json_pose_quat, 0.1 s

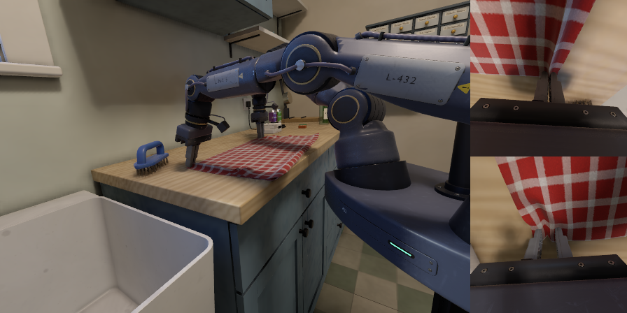R 159 -769 934, 0 0 -100, 65 76 0, 21. L 512 -346 936, 26 -20 -94, 63 78 1, 3. Camera 473 313 1095, -15 -96 -23, -98 17 -8
{"right": {"position": [0.159, -0.769, 0.934], "rotation": [0.001, -0.348, -0.937, 0.001], "gripper": 0.021}, "left": {"position": [0.512, -0.346, 0.936], "rotation": [0.159, 0.330, 0.929, -0.053], "gripper": 0.003}}

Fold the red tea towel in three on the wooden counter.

{"right": {"position": [0.160, -0.769, 0.932], "rotation": [0.002, -0.348, -0.937, 0.000], "gripper": 0.011}, "left": {"position": [0.510, -0.346, 0.933], "rotation": [0.158, 0.331, 0.929, -0.051], "gripper": 0.004}}
